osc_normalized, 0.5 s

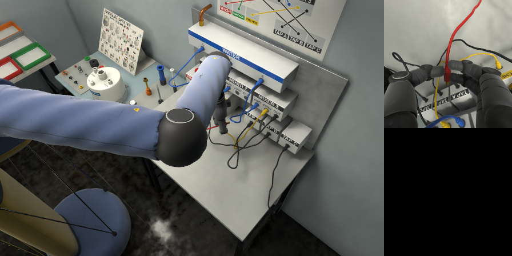R 779 -452 994, 11 -3 -99, 50 86 3, 7, tips 0 -18 159, 15 9 160, -15 15 161. Base. Camera 255 -969 1961, 35 49 -80, 76 -64 -6

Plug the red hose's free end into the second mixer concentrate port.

[0.029, 0.003, 0.009, -0.007, -0.005, 0.033, 1.00, 0.000, 0.000, 0.000, 0.000, 0.000, 0.000, 0.000, 0.000, 0.000, 0.000, 0.000, 0.000]
